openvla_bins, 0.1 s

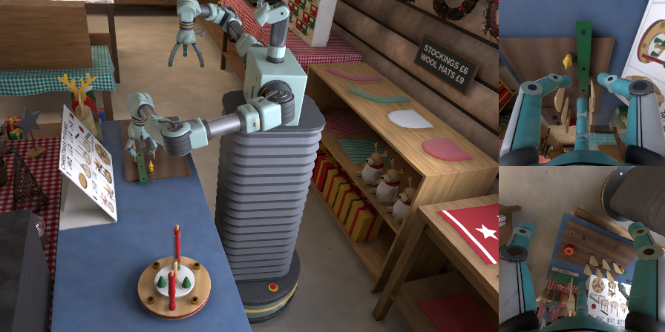R -292 -484 1845, -10 80 59, 17 60 -78, 142, tips 0 -82 147, 71 41 147, -71 41 147. L -432 -65 1615, -15 68 71, -70 44 -57, 42, tips 0 35 146, 23 -13 144, -23 -13 144. Base. Camera 1066, 10 -80 -59

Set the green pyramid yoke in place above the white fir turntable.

128 128 128 128 128 128 255 128 128 128 128 128 128 128 128 128 129 133 132 120 143 138 102 128 128 128 128 128 128 128 128 128 128 128 128
